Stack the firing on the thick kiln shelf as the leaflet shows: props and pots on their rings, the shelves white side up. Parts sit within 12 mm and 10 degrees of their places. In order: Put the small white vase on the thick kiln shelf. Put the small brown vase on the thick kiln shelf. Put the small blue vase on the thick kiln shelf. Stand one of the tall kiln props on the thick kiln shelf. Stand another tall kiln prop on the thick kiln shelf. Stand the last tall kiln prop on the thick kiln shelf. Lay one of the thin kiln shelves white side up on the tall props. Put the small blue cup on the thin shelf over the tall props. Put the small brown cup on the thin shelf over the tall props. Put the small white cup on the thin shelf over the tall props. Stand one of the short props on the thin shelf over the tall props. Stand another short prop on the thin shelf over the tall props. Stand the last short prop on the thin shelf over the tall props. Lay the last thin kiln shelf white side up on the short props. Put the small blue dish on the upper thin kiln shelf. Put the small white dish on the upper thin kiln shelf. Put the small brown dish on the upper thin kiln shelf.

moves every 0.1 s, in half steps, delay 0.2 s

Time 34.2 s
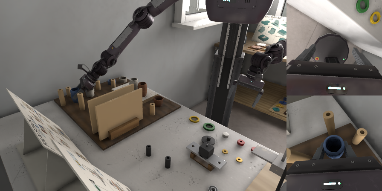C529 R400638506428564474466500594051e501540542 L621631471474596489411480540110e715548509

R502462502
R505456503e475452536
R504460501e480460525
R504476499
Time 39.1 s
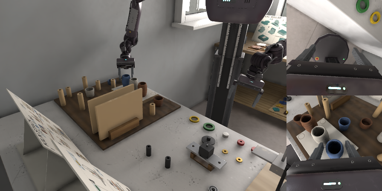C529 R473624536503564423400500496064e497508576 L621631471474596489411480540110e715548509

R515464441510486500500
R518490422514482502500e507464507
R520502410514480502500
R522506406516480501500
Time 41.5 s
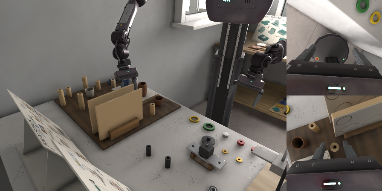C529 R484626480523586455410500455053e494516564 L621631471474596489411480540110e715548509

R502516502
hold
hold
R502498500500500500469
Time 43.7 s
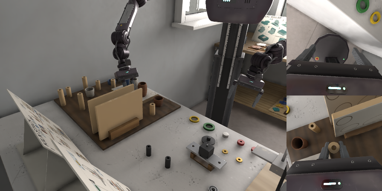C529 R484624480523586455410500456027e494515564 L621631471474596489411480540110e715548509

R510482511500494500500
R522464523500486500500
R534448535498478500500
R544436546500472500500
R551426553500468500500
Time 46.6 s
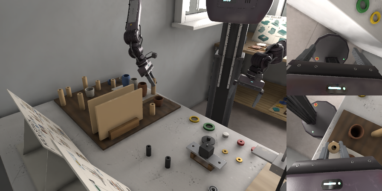C529 R516628516548586485469500405033e495507571 L621631471474596489411480540110e715548509

hold
hold
hold
R500478500500500500514
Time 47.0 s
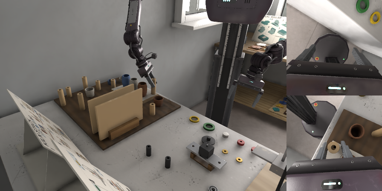C529 R516628516548586485469500405039e495507571 L621631471474596489411480540110e715548509

R500456500
R496434499500498502500
R490420498501498504500
R473428496501496508500
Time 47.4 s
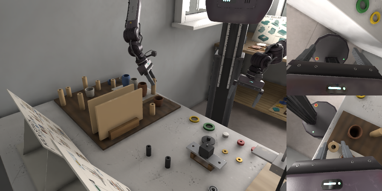C529 R516624516548586485469500405039e495504572 L621631471474596489411480540110e715548509

R456450491502494514500
R430478481505492521500
R411500472508488525500
R400508471509486529500
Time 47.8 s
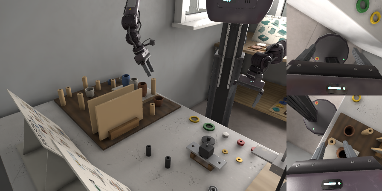C529 R509609515542590487472499404053e496493575 L621631471474596489411480540110e715548509

R396506472507486531500
R394506470505486534500
R394508468505486534500e492540465
R393508466503486534500
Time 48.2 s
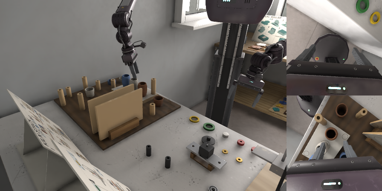C529 R487610509523597496482500402053e494503571 L621631470474596489411480540110e715548509

R393506462503486534500
R395510466503486534500
R393510466501486534500
R393508466499486535500
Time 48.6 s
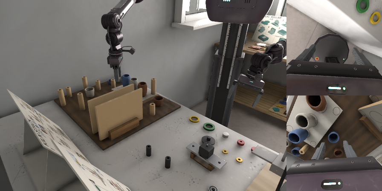C529 R463612501499600500493500400053e492511562 L621631471474596489411480540110e715548509

R391508464497486535500
R393508464497486535500
R397508465497486533500
R412508469498488529500
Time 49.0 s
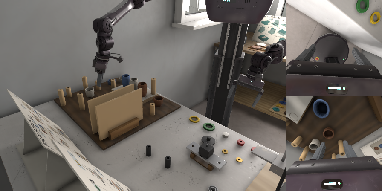C529 R439614494475597499503500400053e492517554 L621631471474596489411480540110e715548509

R429508475498490525500
R449504484497492519500
R469502493498496514500
R485498496
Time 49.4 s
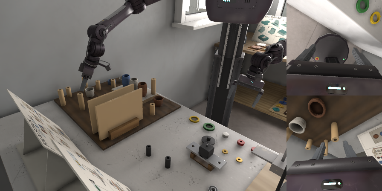C529 R419616487456590495513500401053e492522545 L621631470474596489411480540110e715548509

hold
hold
hold
R502514502
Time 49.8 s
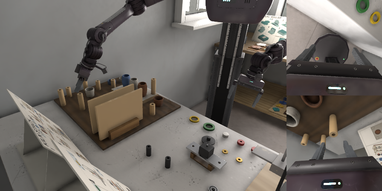C529 R414617485451587493514501401053e493523543 L621631471474596489411480540110e715548509

R502530502
R504542501
R504550501498500500500
R504546501
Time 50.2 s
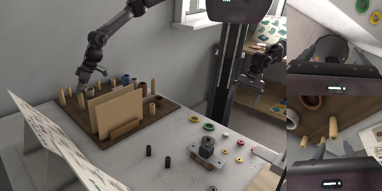C529 R414621486451587493514501401053e493525542 L621631471474596489411480540110e715548509

R502536502
R502524502
R504512499
R504504499
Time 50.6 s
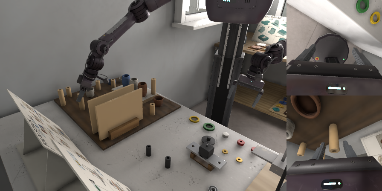C529 R414632486451587493514500401053e496531536 L621631470474596489411480540110e715548509

hold
hold
R502496502500500500469
hold
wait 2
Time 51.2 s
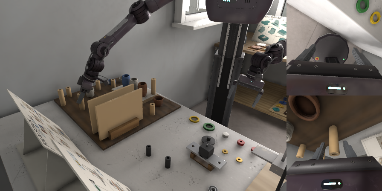C529 R414633486451587493514500401053e497532534 L621631471474596489411480540110e715548509

hold
hold
R502494500
R502478500500500500493
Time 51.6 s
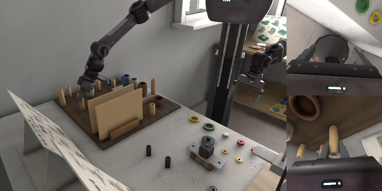C529 R414633486451587493514500401027e497532534 L621631471474596489411480540110e715548509

R502462502500500500504
R503458504
R503462504
R502476502
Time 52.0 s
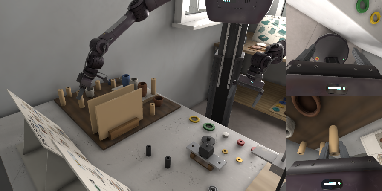C529 R414628486451587493514500401027e496530537 L621631470474596489411480540110e715548509

hold
hold
hold
hold
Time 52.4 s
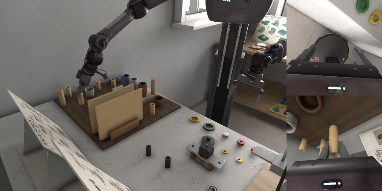C529 R414624486451587493514500401027e494527540 L621631471474596489411480540110e715548509

hold
R515492518500504502500
R530486536500508502500
R547478555500514500500
R562474571500520498500
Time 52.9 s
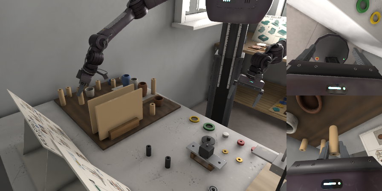C529 R415624487450587494513500401027e494526542 L621631470474596489411480540110e715548509

R570478582500522500500
R574482584500522500500
R574488584500522498500
R570492584500524500500
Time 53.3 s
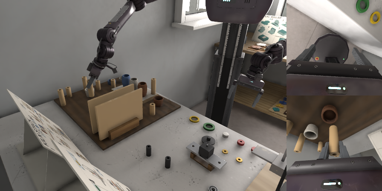C529 R428619502450586500499500400027e493518559 L621631471474596489411480540110e715548509

R570494586500524500500
R570496584502522498500
R560506574502518500500
R548518559500516500500
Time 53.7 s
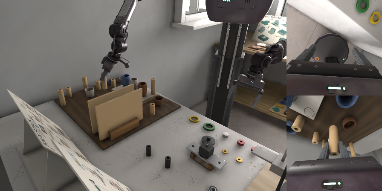C529 R443618520450586508482499402027e494506570 L621631471474596489411480540110e715548509

R530532538500510500500
R515540520500506500500
R507536509
R505522503
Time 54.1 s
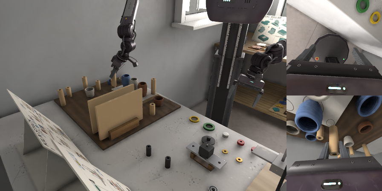C529 R454622533452587514471500404027e495502573 L621631471474596489411480540110e715548509

R504510501
R502502502500500500515
R502502502500500500512
hold
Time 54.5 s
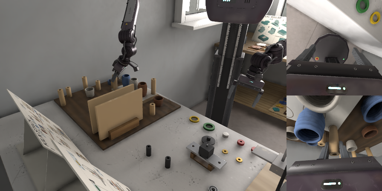C529 R454627534452587515470500405027e495506572 L621631471474596489411480540110e715548509

hold
hold
hold
hold
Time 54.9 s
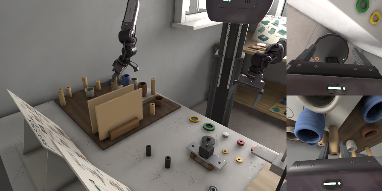C529 R455628534453587515470500405037e495507571 L621631471474596489411480540110e715548509

hold
hold
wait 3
R500480502500500500514
R500458502
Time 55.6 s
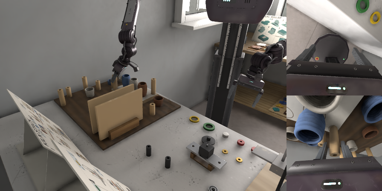C529 R455628534453587515470500405039e495507571 L621631471474596489411480540110e715548509

R498436502
R494426503
R478434503
R460456502500498500500
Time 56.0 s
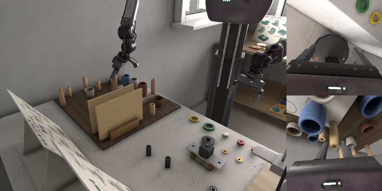C529 R454620534453587515470500405039e495500573 L621631471474596489411480540110e715548509

R434480506
R417498513
R407506515500498500500
R405510513
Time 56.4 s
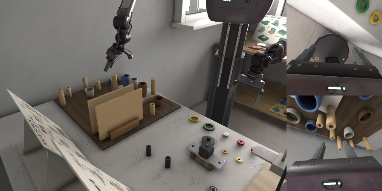C529 R445610535452587515471500404053e495494575 L621631471474596489411480540110e715548509

R407512513
R413514512500498502500
R425516512500496502500
R438516508
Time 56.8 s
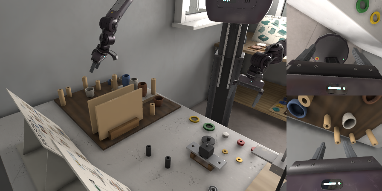C529 R423613538453587514471500404053e494502572 L621631471474596489411480540110e715548509

R457510507
R474506502e499516478
R490500502e496506485
Re499504496
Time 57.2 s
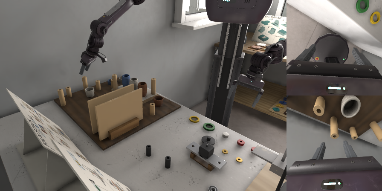C529 R409617541452587514473500404053e494512566 L621631471474596489411480540110e715548509

hold
hold
R504512499
R504528499
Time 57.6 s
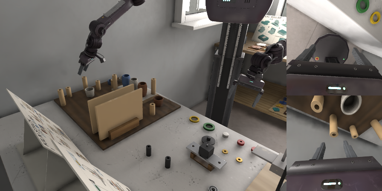C529 R407617541452587514473500404053e493513565 L621631471474596489411480540110e715548509

R506542499
R506548501
R506546501
R502536502
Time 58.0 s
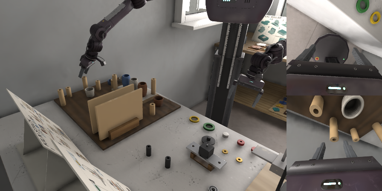C529 R407623540452587514473500404053e494517562 L621631471474596489411480540110e715548509

R500524500
R500516500
R502506500
hold
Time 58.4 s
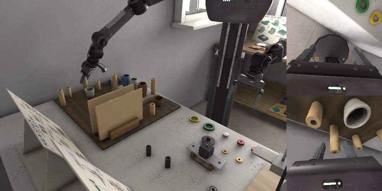C529 R407632540452587514473500404053e495525557 L621631471474596489411480540110e715548509

hold
R502496502500500500469
hold
hold
hold
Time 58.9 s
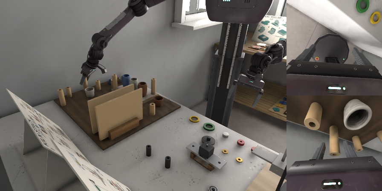C529 R407633540452587514473500404053e495526556 L621631471474596489411480540110e715548509

hold
hold
hold
hold
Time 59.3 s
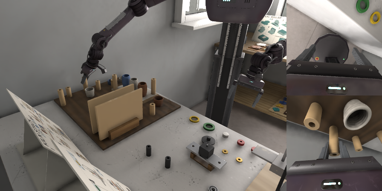C529 R407633540452587514473500404028e495526556 L621631471474596489411480540110e715548509

R502494502500500500493
R502480502
R502464500
R504460501
R504464501
R502478502
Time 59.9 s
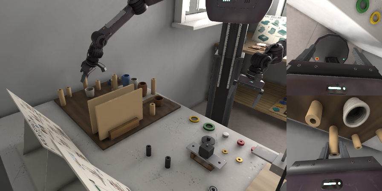C529 R407629540452587514473500404028e494523558 L621631471474596489411480540110e715548509

R502492500
hold
hold
hold
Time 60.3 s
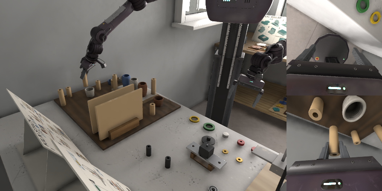C529 R407625540452587514473500404027e494519561 L621631471474596489411480540110e715548509

hold
R515480504500504500500
R529464506500510500500
R546448511500516500504
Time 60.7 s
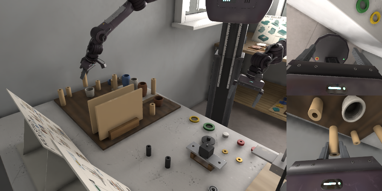C529 R408625540452587514473500404027e494519561 L621631471474596489411480540110e715548509

R561440513500520500500
R576446518500526500500
R589458523500532500500
R593468526500534500500
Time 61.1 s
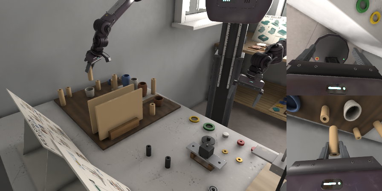C529 R419613542454587520460500408027e494508569 L621631471474596489411480540110e715548509

R595474528500536498500
R599476527500536498500
R603476526502536500500
R601476525502534500500
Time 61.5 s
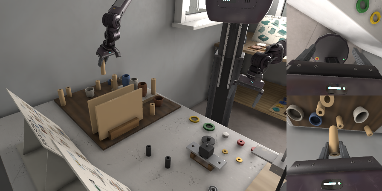C529 R439607548461587530438499422027e495497574 L621631471474596489411480540110e715548509

R596478519500534498500
R586480517500532498500
R575486517500528500500
R561504515500522500500
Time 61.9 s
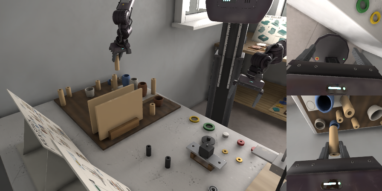C529 R460602552470587539420499440027e496491576 L621631471474596489411480540110e715548509

R551524512502518498500
R546548511502516498500
R540568510500514500500
R533574507500510500500
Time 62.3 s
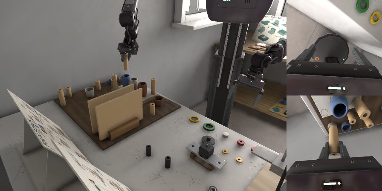C529 R473605555477587544411500454028e496491576 L621631471474596489411480540110e715548509

R525570504500508500500
R517558503498506500500
R513544504
R509530503
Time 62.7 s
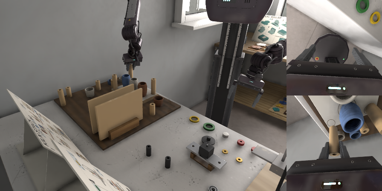C529 R479621556481587546408501461028e495503572 L621631471474596489411480540110e715548509

R504518501
R502506502
R502500502500502502515
R502500502500502502512
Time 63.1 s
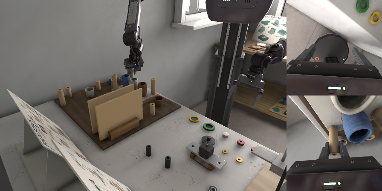C529 R480628557481587546408500462027e495509571 L621631471474596489411480540110e715548509

R502500502500500500500
hold
hold
R502498500
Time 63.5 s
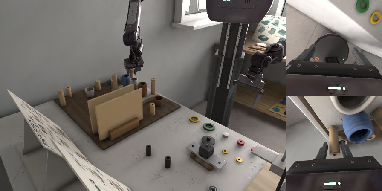C529 R480628557481587546407500462043e495509571 L621631471474596489411480540110e715548509

hold
hold
R502478500500500500514
R502456500
R498434500498502500500
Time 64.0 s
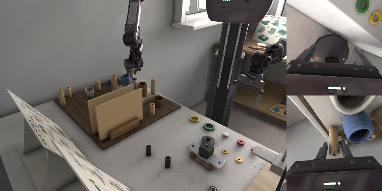C529 R480627557481587546407500462039e495509571 L621631471474596489411480540110e715548509

R493420497496504499500
R484426488491510497500
R474444478487518494500
R454464463479528493500
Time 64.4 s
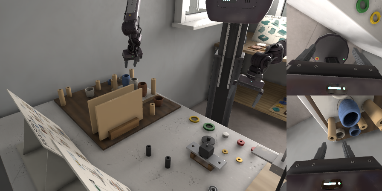C529 R479612556483588544407499464053e495498574 L621631471474596489411480540110e715548509

R436476451470536492500
R422480443465540493500
R418482440461542496500
R417482438460544500500
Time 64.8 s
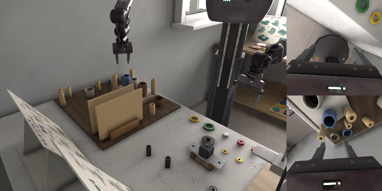C529 R467605547496596529401500487053e496491576 L621631471474596489411480540110e715548509

R415480438460544504500
R411478439463544508500
R407478438463544512500
R408480440464544514500
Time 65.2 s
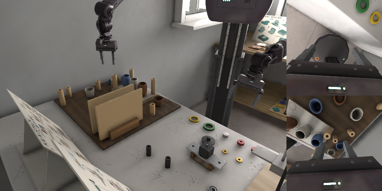C529 R447601534500600499402500521053e496492575 L621631471474596489411480540110e715548509

R406476442464544518500
R404474442467544521500
R404476442467544523500
R404476444470544527500
